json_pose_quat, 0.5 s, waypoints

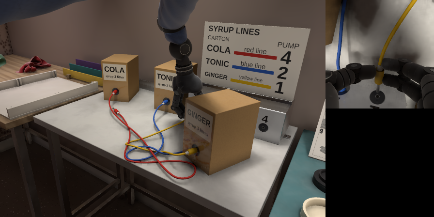R 876 0 894, 20 -10 -97, -38 91 -17, 8, tips 0 -17 158, 15 11 159, -15 15 160. Base. Camera 312 -643 1295, 51 76 -40, 84 -55 2
{"arm": {"position": [0.876, 0.000, 0.894], "rotation": [0.087, -0.202, 0.973, -0.071], "gripper": 0.008, "thumb": [0.000, -0.017, 0.158], "index": [0.015, 0.011, 0.159], "middle": [-0.015, 0.015, 0.160]}, "base": [0.000, 0.000, 0.000]}

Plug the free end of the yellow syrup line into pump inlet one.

{"arm": {"position": [0.893, 0.007, 0.892], "rotation": [0.085, -0.204, 0.973, -0.072], "gripper": 0.000, "thumb": [0.000, -0.006, 0.151], "index": [0.015, 0.002, 0.155], "middle": [-0.015, 0.006, 0.155]}}
